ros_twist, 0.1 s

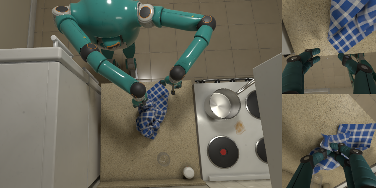R 538 178 127, 11 3 -99, -63 78 -5, 0, tips 0 -2 144, 12 10 144, -12 4 147. L 427 361 90, -1 0 -100, -14 -99 0, 45, tips 0 32 145, 12 -30 146, -12 -31 146. Camera 684 184 1152, -19 0 -98, 4 100 -1

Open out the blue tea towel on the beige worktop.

right_twist: {linear: {x: 0.000, y: 0.000, z: 0.000}, angular: {x: 0.00, y: 0.00, z: 0.00}}
right_gripper: {position: 0.000}
right_thumb: {thumb_x: 0.000, thumb_y: 0.000, thumb_z: 0.000}
right_index: {index_x: 0.000, index_y: 0.000, index_z: 0.000}
right_middle: {middle_x: 0.000, middle_y: 0.000, middle_z: 0.000}
left_twist: {linear: {x: 0.021, y: -0.157, z: -0.062}, angular: {x: 0.02, y: -0.01, z: 0.05}}
left_gripper: {position: 0.045}
left_thumb: {thumb_x: 0.000, thumb_y: 0.000, thumb_z: 0.000}
left_index: {index_x: 0.000, index_y: 0.000, index_z: 0.000}
left_middle: {middle_x: 0.000, middle_y: 0.000, middle_z: 0.000}
